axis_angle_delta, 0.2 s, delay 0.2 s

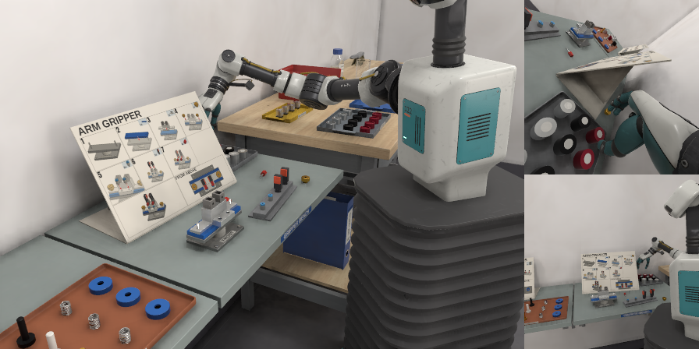R 472 -588 115, 23 2 -97, 62 77 17, 59, tips 15 9 125, 24 84 126, 6 83 125, -10 40 66, -22 39 59. Base. Camera 683 836 591, -25 -88 -41, -96 28 -1

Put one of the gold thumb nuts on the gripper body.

position: 6.0 1.0 -3.8; rotation: -0.22 0.02 -0.98 4.7; gripper: 4.0; thumb: 0.0 0.8 0.0; index: 0.0 -1.0 0.0; middle: 0.0 -1.0 0.0; ring: 0.0 -0.1 0.1; little: 0.1 0.0 0.0
base: 0.0 0.0 0.0
